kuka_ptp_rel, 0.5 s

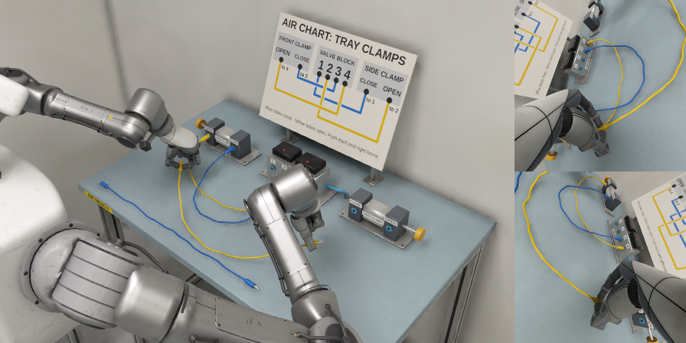R joints 37 45 -43 118 40 -86 13, 610 -216 66, 3 -35 -94, 73 65 -22, 0, tips 18 41 122, 20 62 123, 7 48 68, -11 47 60. L joints 55 61 -70 119 46 -67 30, 615 240 66, 1 36 -93, -75 61 23, 0, tips 18 -43 122, 20 -63 123, 7 -48 68, -11 -47 60. Torso joints 767. Base. Camera -166 -793 1021, 57 55 -61, 67 -74 -3

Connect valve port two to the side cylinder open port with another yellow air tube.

R: PTP_REL {A1 2.61, A2 5.22, A3 3.56, A4 -9.76, A5 20.39, A6 10.59, A7 -27.01}
R: SET_thumb({thumb_x 0.8, thumb_y 1.2, thumb_z -0.3})
L: PTP_REL {A1 5.94, A2 -8.90, A3 -0.80, A4 -9.26, A5 11.77, A6 7.56, A7 -20.34}
L: SET_thumb({thumb_x 0.1, thumb_y -0.3, thumb_z -0.3})
L: SET_index({index_x 0.0, index_y 1.0, index_z -0.9})
